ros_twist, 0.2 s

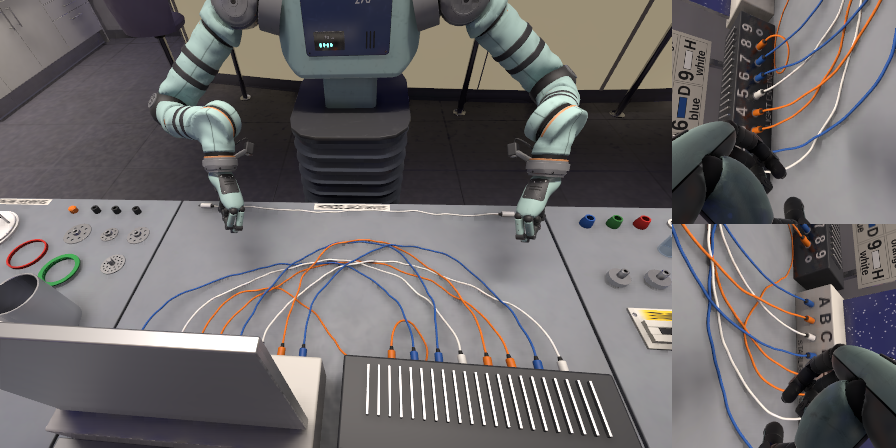R 426 -237 121, 18 -39 -90, 80 59 -10, 11, tips 14 23 91, 15 56 91, 6 37 62. L 427 374 120, 18 38 -91, -80 60 10, 11, tips 14 -23 90, 15 -56 91, 5 -37 63. Base. Camera 857 60 634, -65 -10 -75, -8 99 -6

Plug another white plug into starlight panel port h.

right_twist: {linear: {x: -0.153, y: -0.141, z: -0.075}, angular: {x: 0.02, y: -0.09, z: -0.62}}
right_gripper: {position: 0.011}
right_thumb: {thumb_x: 0.000, thumb_y: 0.000, thumb_z: 0.000}
right_index: {index_x: 0.000, index_y: 0.000, index_z: 0.000}
right_middle: {middle_x: 0.000, middle_y: 0.000, middle_z: 0.000}
left_twist: {linear: {x: -0.146, y: 0.023, z: -0.074}, angular: {x: -0.01, y: -0.09, z: 0.63}}
left_gripper: {position: 0.011}
left_thumb: {thumb_x: 0.000, thumb_y: 0.000, thumb_z: 0.000}
left_index: {index_x: 0.000, index_y: 0.000, index_z: 0.000}
left_middle: {middle_x: 0.000, middle_y: 0.000, middle_z: 0.000}
cmd_vel: {linear: {x: 0.000, y: 0.000}, angular: {z: 0.00}}
